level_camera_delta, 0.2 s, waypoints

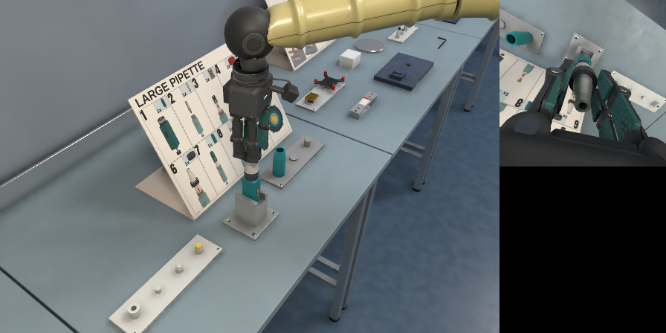R 2 544 707, 0 100 0, -41 0 -91, 36. Camera 1554, 0 65 76, 100 0 0

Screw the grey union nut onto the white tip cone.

R500510500500500500494
